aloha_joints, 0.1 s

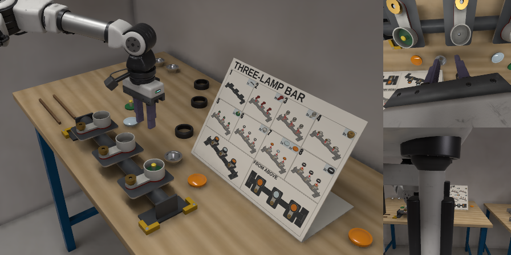R joints -59 105 91 116 76 83 114, 675 2 145, -1 -1 -100, -17 99 -1, 36. Torso joints 683. Base. Camera 233 -810 711, 50 68 -54, 80 -59 -1
[-1.034, 1.833, 1.585, 2.027, 1.328, 1.443, 1.995, 0.33, 0.683, 0.000, 0.000, 0.000]

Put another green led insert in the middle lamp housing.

[-1.067, 1.831, 1.596, 1.986, 1.335, 1.445, 1.998, 0.33, 0.683, 0.000, 0.000, 0.000]
